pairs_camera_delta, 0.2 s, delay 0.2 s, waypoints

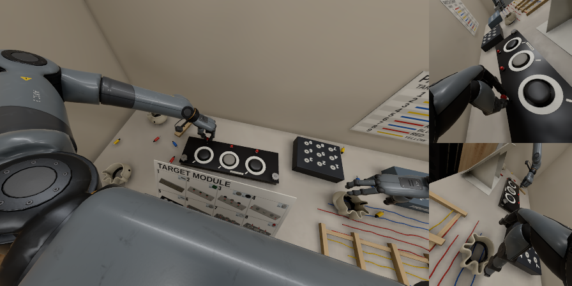R 549 187 511, 0 54 84, -93 -32 20, 96, tips 17 -13 122, 29 102 125, 6 107 125, -13 40 67. L -32 -28 706, 0 54 84, -100 -1 1, 0, tips 16 -34 123, 24 -56 125, 6 -45 63, -14 -43 56. Base. Head 17 57. Camera 664, 0 -54 -84

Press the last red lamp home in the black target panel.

R: position x=+0 y=+0 z=+0 rotation rx=+0.2 ry=+0.1 rz=+0.0 thumb thumb_x=+0 thumb_y=+0 thumb_z=+0 index index_x=+1 index_y=+4 index_z=-2 middle middle_x=+0 middle_y=+0 middle_z=+0 ring ring_x=+0 ring_y=+0 ring_z=+0 | L: position x=-1 y=+2 z=+4 rotation rx=-0.1 ry=+0.1 rz=+0.1 grip=+1 thumb thumb_x=+5 thumb_y=-16 thumb_z=-6 index index_x=-2 index_y=+18 index_z=-8 middle middle_x=+0 middle_y=+0 middle_z=+0 ring ring_x=+0 ring_y=+0 ring_z=+0 | base forward=+0 left=+0 turn_left=+0.0 | head pan=-0.6 tilt=-0.2
